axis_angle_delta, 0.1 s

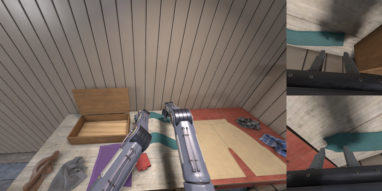R 712 -304 71, 29 -17 -94, 49 87 -1, 45. L 734 -17 81, 61 19 -77, -29 96 0, 44. Base. Camera 64 -9 796, 83 -6 -56, -8 -100 0

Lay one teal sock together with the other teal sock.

right position: 1.9 -0.2 -1.9; rotation: -0.34 -0.67 -0.66 2.5
left position: 1.2 -0.1 -2.3; rotation: 0.22 -0.95 0.23 3.2
base: 0.0 0.0 0.0
